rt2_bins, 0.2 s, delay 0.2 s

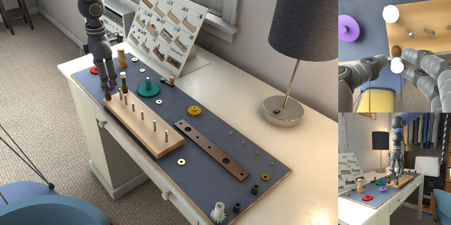R 573 -100 121, 0 0 -100, 2 -100 0, 19, tips 0 -22 177, 15 20 178, -15 20 178. Base. Camera 402 -949 701, 33 67 -66, 89 -45 -1

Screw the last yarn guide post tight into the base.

0 127 127 127 128 128 193 223 128 128 128 128 128 128 128 128 128 128 128 128
